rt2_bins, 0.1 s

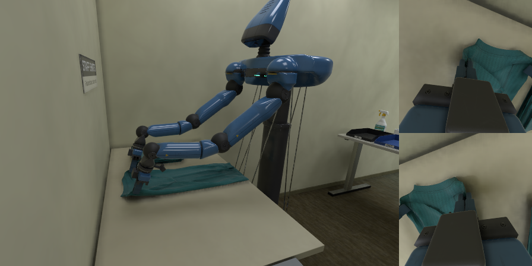R 764 -92 46, 32 22 -92, 0 -97 -23, 6. L 753 131 47, 32 -21 -92, 1 -97 22, 6. Base. Camera 776 1029 571, -33 -90 -27, -94 34 3

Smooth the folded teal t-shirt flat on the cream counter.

0 128 128 123 128 128 128 235 127 128 122 128 128 128 236 128 128 128
